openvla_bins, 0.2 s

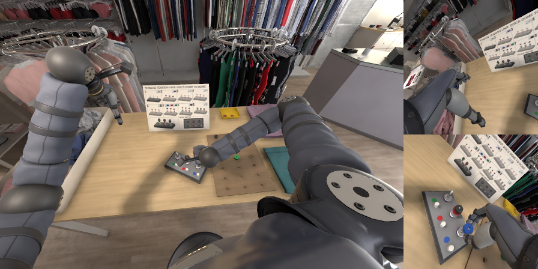R -17 136 680, -3 67 74, -24 -73 64, 21, tips 15 29 124, 24 66 125, 6 65 126, -10 43 56, -22 42 51. L -305 -83 490, 0 67 74, 47 65 -59, 96, tips 15 12 123, 21 -106 124, 4 -106 125, -13 -107 122, -28 -104 102. Base. Camera 685, 0 -67 -74

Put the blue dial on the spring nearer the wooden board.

127 131 131 128 128 128 18 128 128 128 128 128 128 128 128 128 128 128 128 128 128 128 128 128 128 128 128 128 255 128 128 128 128 128 128 128 128 128 128 128 128 128 128 128 128 128 128
